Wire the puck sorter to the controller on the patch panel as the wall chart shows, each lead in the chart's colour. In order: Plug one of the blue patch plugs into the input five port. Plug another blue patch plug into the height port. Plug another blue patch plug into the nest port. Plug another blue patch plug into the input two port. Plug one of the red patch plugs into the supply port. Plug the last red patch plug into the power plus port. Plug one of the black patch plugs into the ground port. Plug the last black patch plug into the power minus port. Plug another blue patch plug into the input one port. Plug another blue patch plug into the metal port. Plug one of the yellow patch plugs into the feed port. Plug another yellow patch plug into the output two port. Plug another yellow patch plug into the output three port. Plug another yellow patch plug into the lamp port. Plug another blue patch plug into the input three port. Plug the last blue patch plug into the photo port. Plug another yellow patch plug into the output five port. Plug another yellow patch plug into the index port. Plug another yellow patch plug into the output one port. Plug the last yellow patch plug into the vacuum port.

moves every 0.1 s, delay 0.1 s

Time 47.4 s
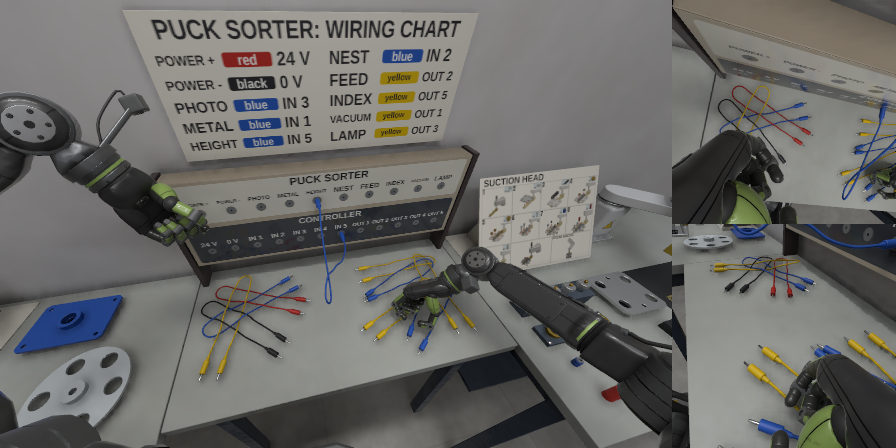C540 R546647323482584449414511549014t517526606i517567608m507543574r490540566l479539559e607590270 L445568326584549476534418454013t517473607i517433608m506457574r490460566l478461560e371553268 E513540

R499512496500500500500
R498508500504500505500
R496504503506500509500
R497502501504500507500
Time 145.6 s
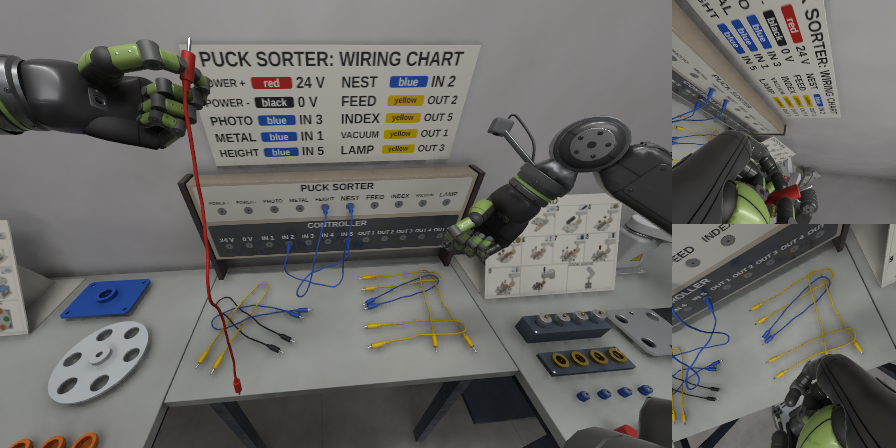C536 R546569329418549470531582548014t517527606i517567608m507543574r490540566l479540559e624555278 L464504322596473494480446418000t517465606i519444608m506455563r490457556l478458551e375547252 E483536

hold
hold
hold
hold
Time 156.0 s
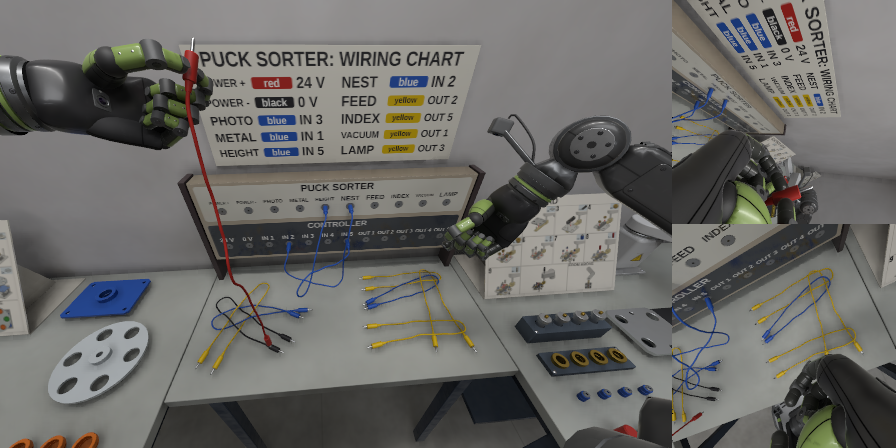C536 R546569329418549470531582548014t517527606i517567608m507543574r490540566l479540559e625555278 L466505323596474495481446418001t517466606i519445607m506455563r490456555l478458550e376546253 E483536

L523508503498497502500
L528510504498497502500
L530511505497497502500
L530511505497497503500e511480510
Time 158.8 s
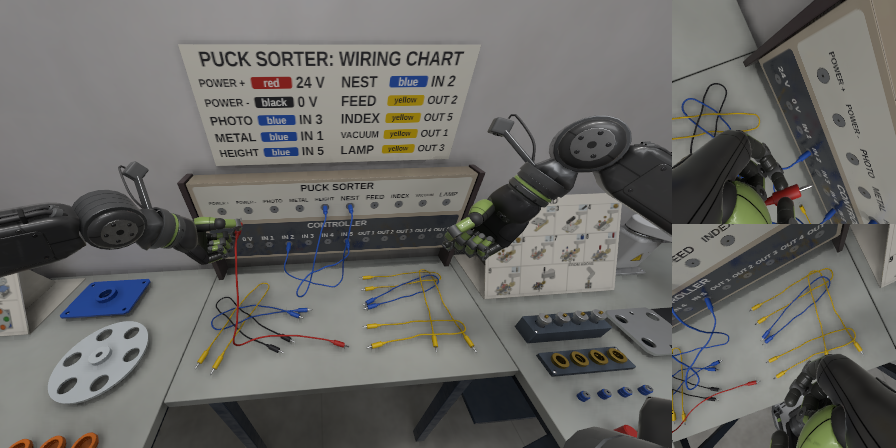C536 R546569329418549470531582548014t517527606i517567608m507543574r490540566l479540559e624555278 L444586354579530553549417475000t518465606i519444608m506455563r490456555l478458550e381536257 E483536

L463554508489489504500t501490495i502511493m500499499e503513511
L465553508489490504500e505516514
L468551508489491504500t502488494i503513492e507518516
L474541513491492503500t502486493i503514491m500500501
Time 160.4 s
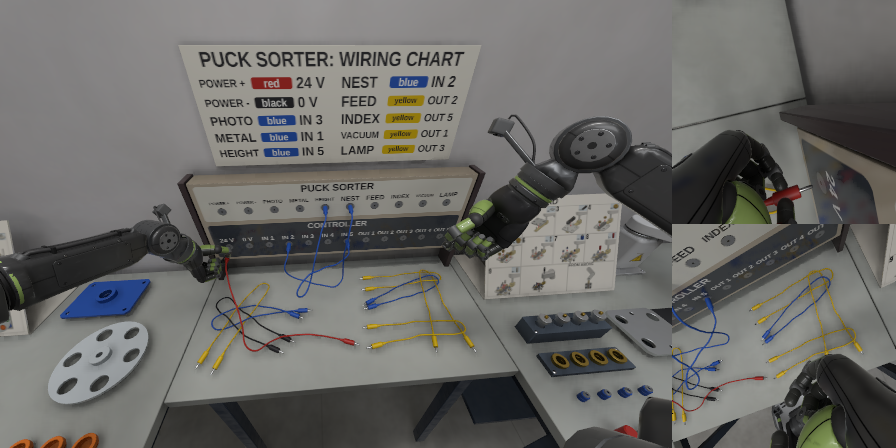C536 R546569329418549470531582548014t517527606i517567608m507543574r490540566l479540559e624555277 L424620373565548559557418504001t517466606i519444608m506455562r490456555l478457550e391552274 E483536

L499498500
hold
hold
hold
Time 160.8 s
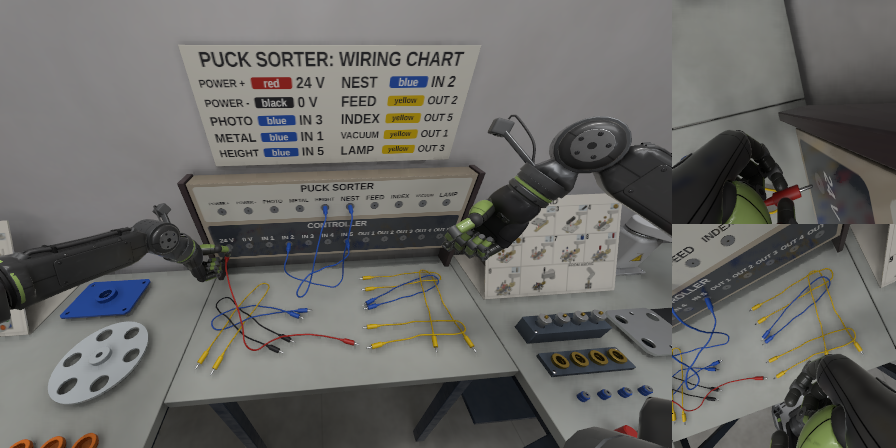C536 R546569329418549470531582548014t517527606i517567608m507543574r490540566l479540559e624555277 L423620373565548559557418504001t518466606i519444608m506455562r490456555l478457550e391553274 E483536

L499499500
L499499502
L498499504
L498499504
L498497504499499500500
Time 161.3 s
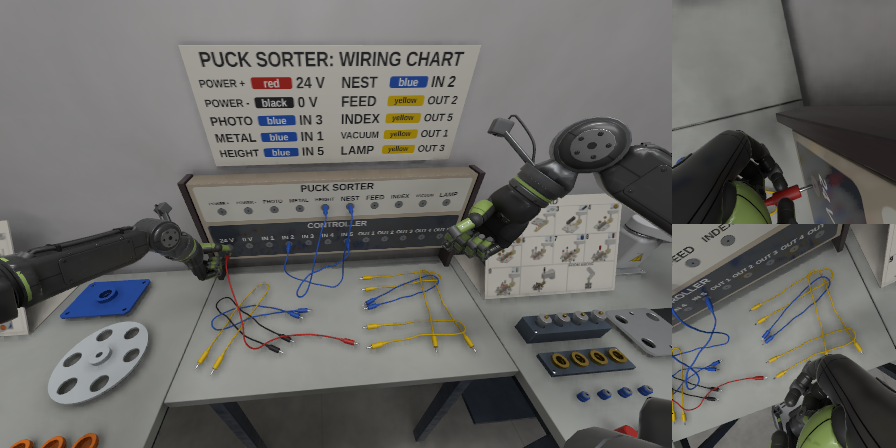C536 R546569329418549470531582548014t517527606i517567608m507543574r490540566l479540559e624555277 L423620375565549559557418504001t518466606i519444608m506455562r490456555l478457550e392554275 E483536

L498496503497498500500
L497496503497497500500
L497495503497497499500t501491496i502510494m500500501l500501501
Lt502489495i503511493r500501500
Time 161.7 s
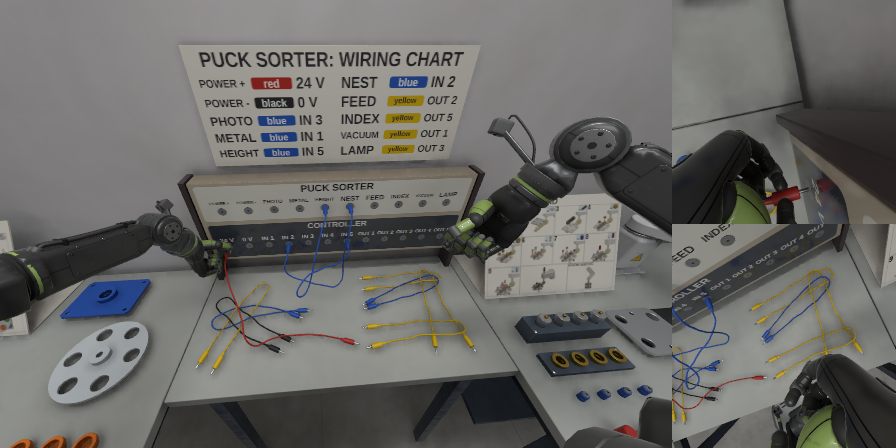C536 R546569329418549470531582548014t517527606i517567608m507543574r490540566l479540559e624555278 L422619376563551558557418510001t517466606i519444608m506455562r490456555l478458550e395554278 E483536

Lt502487493i503513491
Lt502485492i503514490
L499498500t503484491i504516489
Lt503483490i504517488
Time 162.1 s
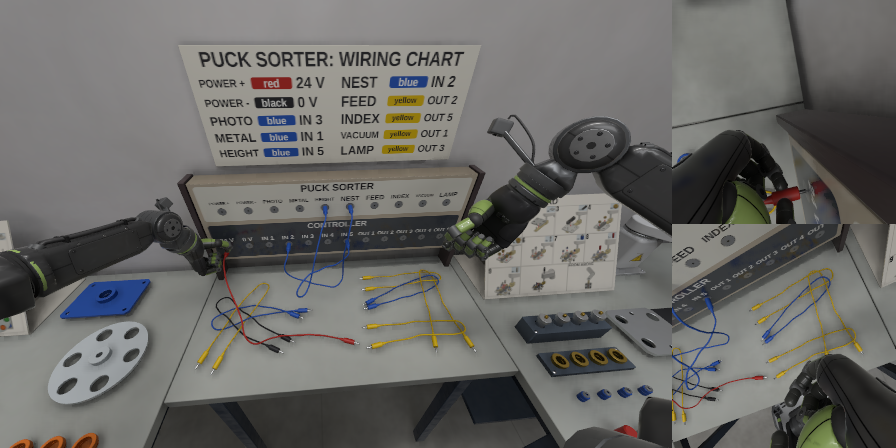C536 R546569329418549470531582548014t517527606i517567608m507543574r490540566l479540559e624555277 L422619377563551558556418511001t516466606i519444608m506455563r490457556l478458551e395554278 E483536

L498498503
L498498506
L498497508500499500500
L498496509
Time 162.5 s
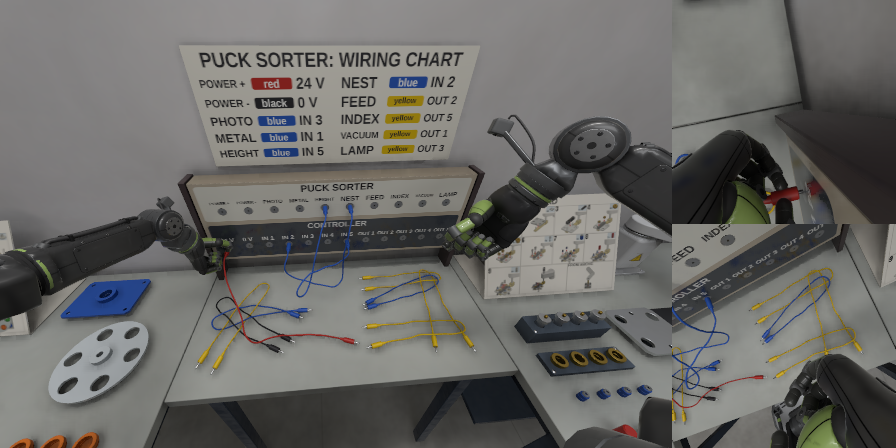C536 R546569329418549470531582549014t517527606i517567608m507543574r490540566l479540559e624555278 L422619378563552558556418512001t515465606i519444608m506455563r490457556l478458551e397555280 E483536

L497497509
L497499507
L497499506
L498499506
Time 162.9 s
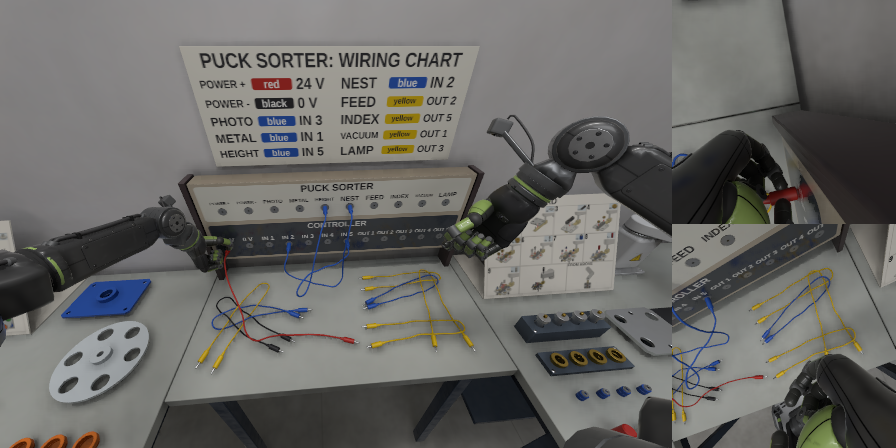C536 R546569330418549470531582549014t517527606i517567608m507543574r490540566l479540559e624555279 L422619380563552558556418512001t515465606i519444608m506455563r490457556l478458551e398556281 E483536

L498498507t506484492
L497497508
Lt505483491i504516490
L497498507
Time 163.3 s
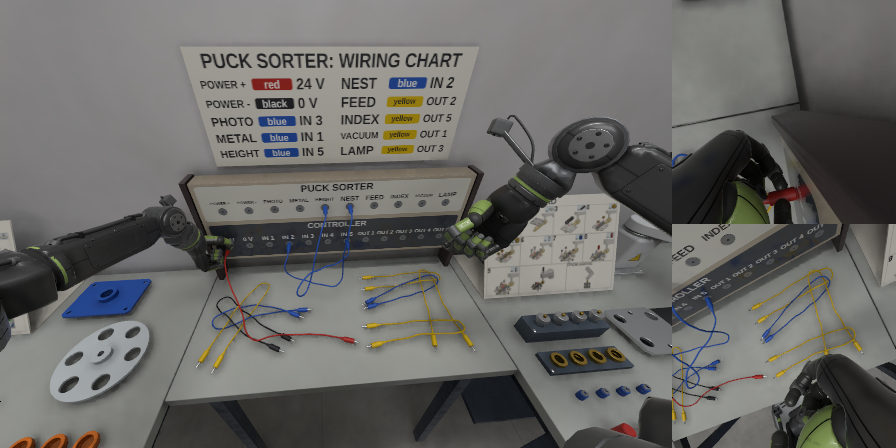C536 R546569330418549470531582549014t517527606i517567608m507543574r490540566l479540559e624555279 L422619380563552558556418512001t514465605i519444608m506455563r490457556l478458551e399556282 E483536

L498498503
L498499499e498494499
L499499498e498495499
hold
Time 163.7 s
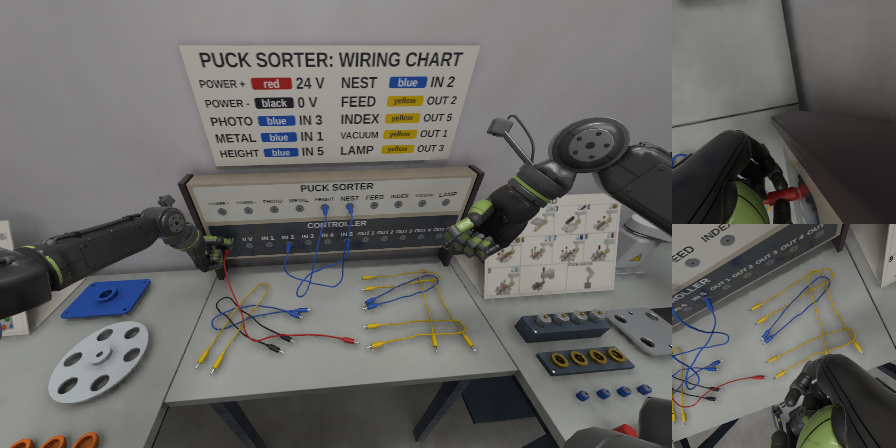C536 R546569330418549470531582548014t517527606i517567608m507543574r490540566l479540559e624555278 L422618379563551559556418512000t514465606i519444608m506455563r490457556l478458551e398554280 E483536

hold
hold
L499499499
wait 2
L498498500t504487493i503513492
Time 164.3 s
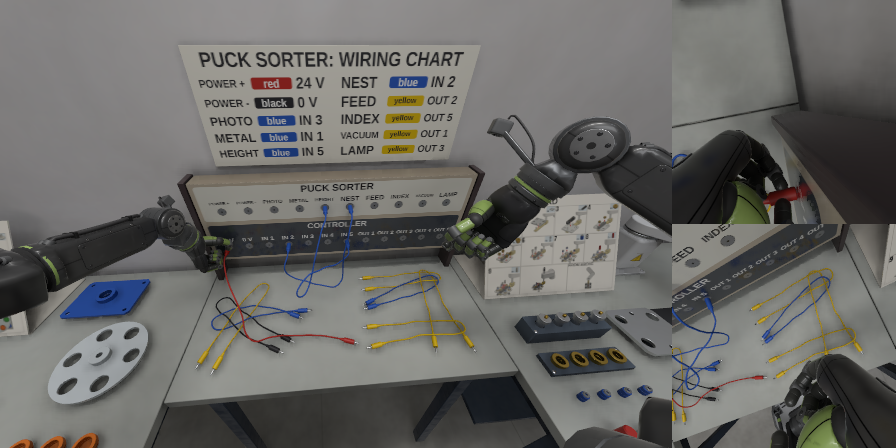C536 R546569329418549470531582548014t517527606i517567608m507543574r490540566l479540559e624555277 L422618379563551558556418512001t515465606i519444608m506455563r490457556l478458551e397554280 E483536

Lt501495498i501505498
Lt500501500i500499500
Lt500504502i500497500
L499499500t500506501i499495499
Lt501510500i498489499m500501505r500502504l501502502
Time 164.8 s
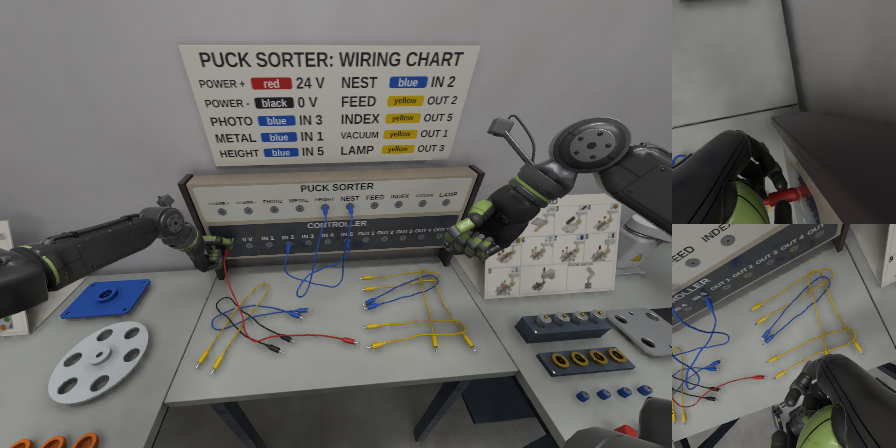C536 R546569329418549470531582548014t517527606i517567608m507543574r490540566l479540559e624555277 L422618379563551559556418512008t514470607i518440608m506455563r490457556l478459551e398554280 E483536

Lt502507501m500502507r500501504l501502505
Lt502502499i499494500m500502507r500502507l500501504
Lt502499500m500500506l500501503
L498498496t501499499m500500505r500500504l500500502
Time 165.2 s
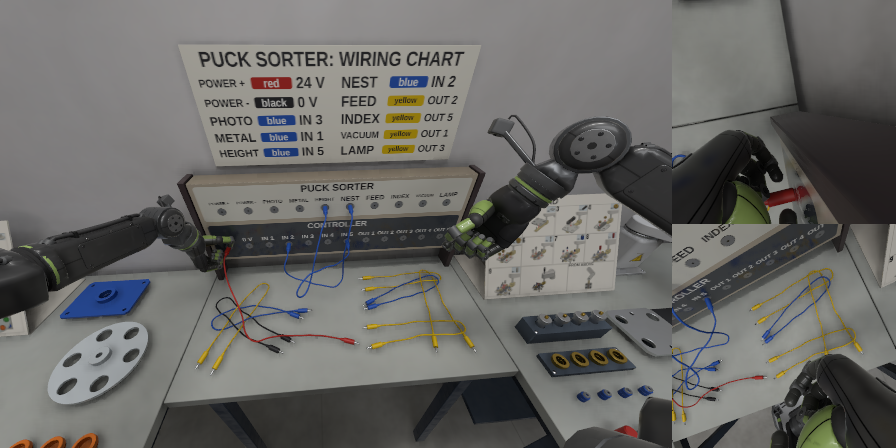C536 R546569329418549470531582548014t517527606i517567608m507543574r490540566l479540559e624555277 L422618379563551559556418512015t516474607i517432608m506457571r490460562l478460556e398554280 E483536

L495496494500500501500t501501500i500499500r500500502
L492492488499501505500r500500502l501500502
L490488481499501510500t500502500i500498500
L490481472499502517500t500502500r500500502l500500502
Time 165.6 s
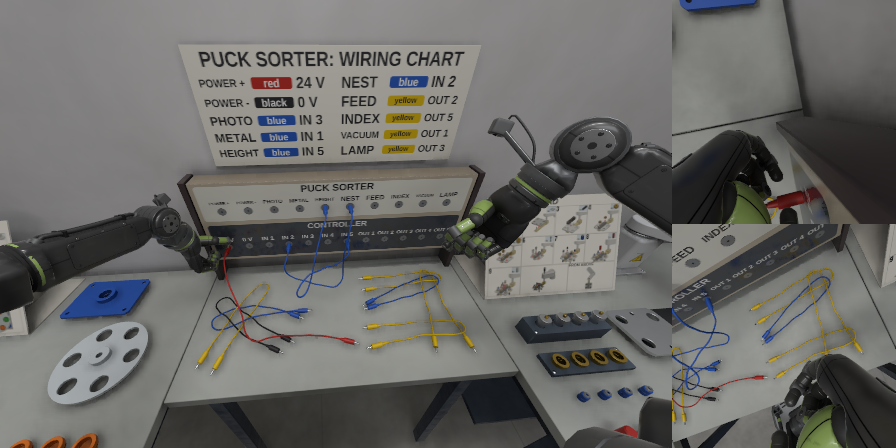C536 R546569329418549470531582548014t517527606i517567608m507543574r490540566l479540559e624555277 L419616375559556558562423512016t517475607i517431608m506457574r490460565l479461558e394549276 E483536

L492474465498505521500t500502500i500498500l500500502
L496464463498509520500
L501456465499513517500
L505448468500517513500
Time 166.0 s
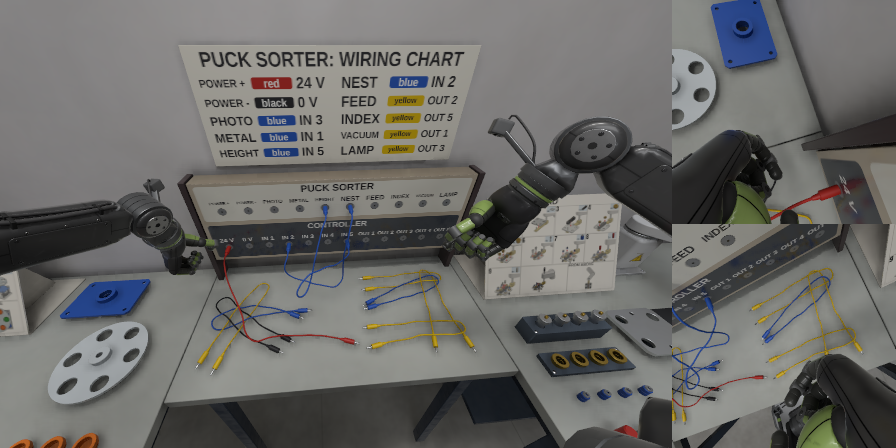C536 R546569329418549470531582548014t517527606i517567608m507543574r490540566l479540559e624555277 L417602360547572551582443504019t517477607i517429608m506457574r490459566l479461560e390533267 E483536

L508444470501519509500i500501500
L511444472501521506500
L516448474501522506500t500499500
L526461479502523506500
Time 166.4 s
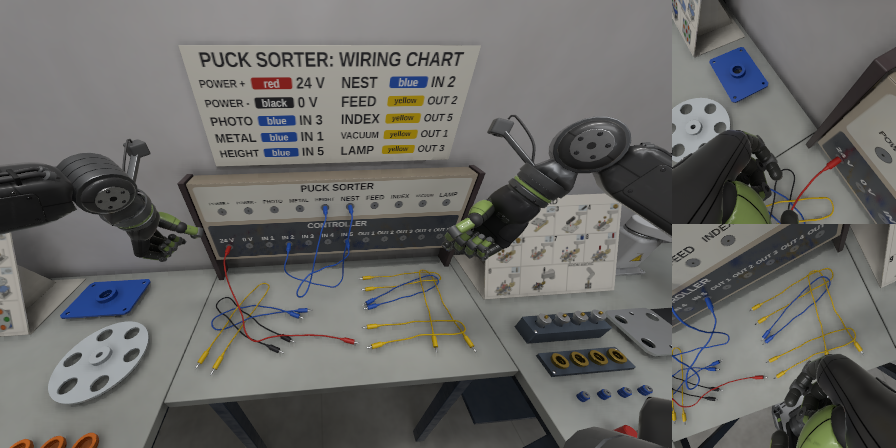C536 R546569329418549470531582548014t517527606i517567608m507543574r490540566l479540559e625555278 L422580348551577538586454478019t517477607i517430608m506457574r490459566l479461560e386523256 E483536

L537476484503524506500i500501500
L549492491504524506500e510492507
L558502496505525506500e516493517
L563509497505525506500t500499500e518497522
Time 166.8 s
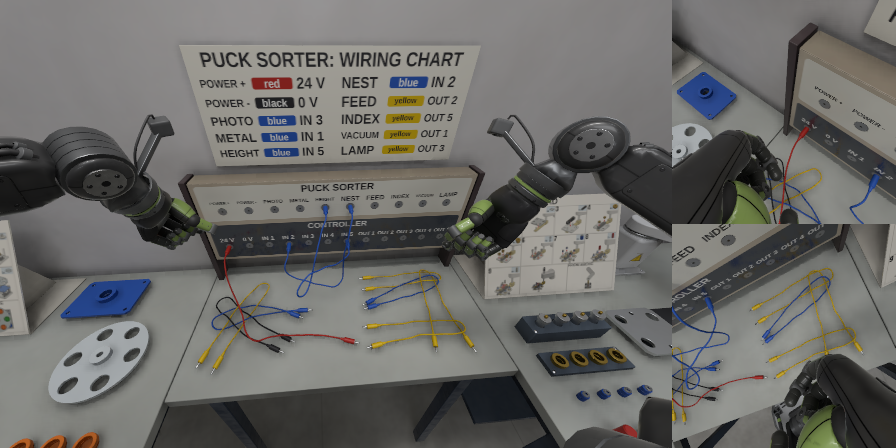C536 R546569329418549470531582548014t517527606i517567608m507543574r490540566l479540559e624555278 L442575344554581523576464446017t517476607i517431608m506457574r490459566l479461560e389519258 E483536

L563510496506525505500t500500499e520500524
L563510495506525504500t500499500e522500524
L562509494507525503500t500501500e523501524
L561510494508525503500t500498500i500503499m500500499r500500499l500500499e525504525
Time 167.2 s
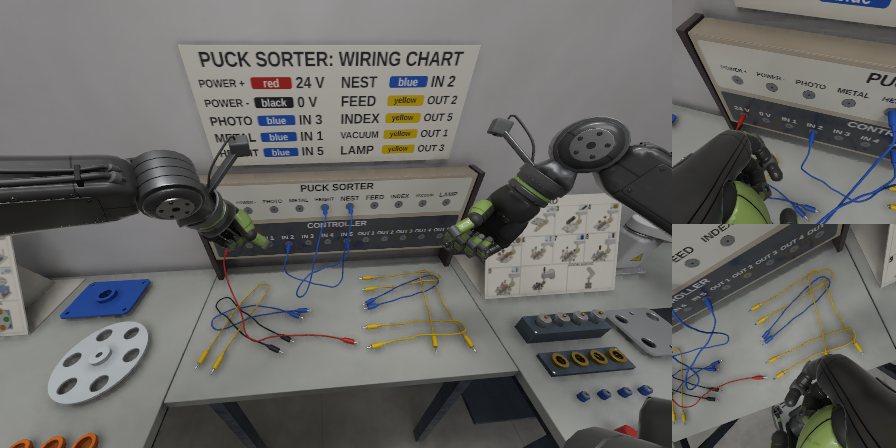C536 R546569329418549470531582548014t517527606i517567608m507543574r490540566l479540559e624555278 L469580342554583510553475419017t517475606i517431608m506457574r490459566l479461560e398519268 E483536

L559514495508525502500t500501500i500501500m500500501r500501500l501500500e525508526
L551523494507523502500t500497499i500502499m500500499r500500499l500500499
L539532492507521501500t500501500i500500501m500500501r499500500l500500501
L524545491506520500500t500498500i500502500m500500499l500500499
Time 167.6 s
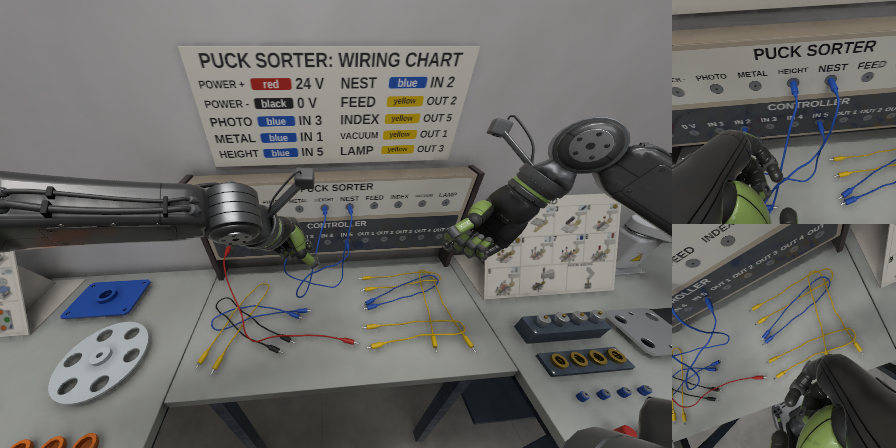C536 R546570329418549470531582548014t517527606i517567608m507543574r490540566l479540559e624555277 L491590339553585500523486404014t517474606i517433607m506457574r490460566l479461559e407525278 E483536

L512554490506518499500t500501500i500500501m500500501r500500501l500500501e500538516
L505561488506517499500t500499500e496544513
L503563486506517499500i500499500e493550510
L505562488505516499500e497553509
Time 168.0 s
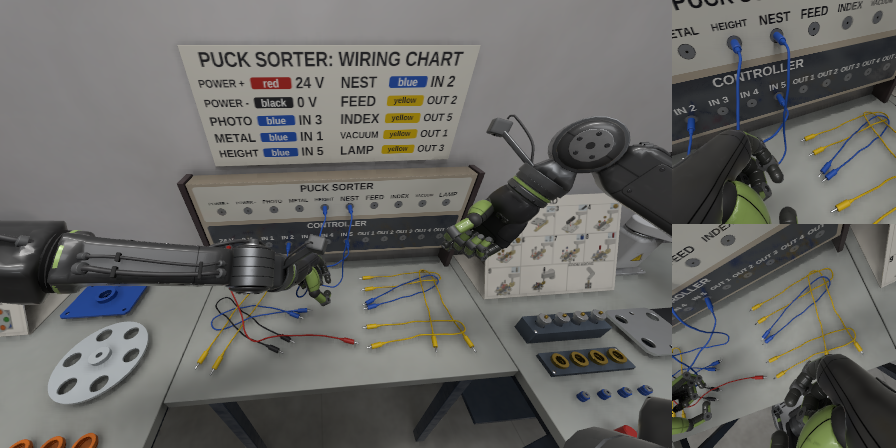C536 R546569329418549470531582548014t517527606i517567608m507543574r490540566l479540559e624555278 L496615334552585492496494400014t517474606i517433608m506457574r490460566l478461560e406542284 E483536

L507559491505514499500e501554507
Re500501501 L509552492504511499500e504549505
L509541493503508499500
L507526496
